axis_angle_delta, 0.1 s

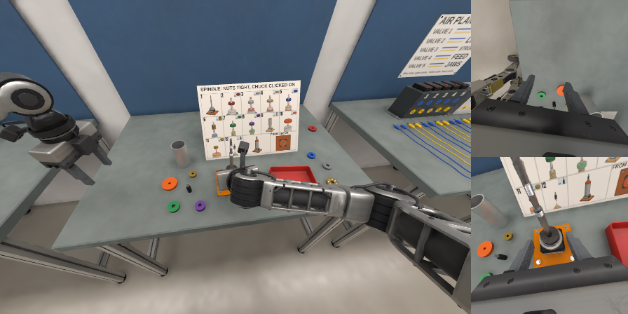R 452 8 99, 75 14 -64, 19 -98 0, 64. L 388 371 181, 0 0 -100, 99 -10 0, 58. Base. Head 0 46. Camera 121 0 509, 70 0 -72, 0 -100 0

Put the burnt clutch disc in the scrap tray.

right position: 2.3 0.6 -1.1; rotation: 0.09 0.02 1.00 0.6
left position: 0.0 0.0 0.0
base: 0.0 0.0 0.0
head: -0.1 -0.1
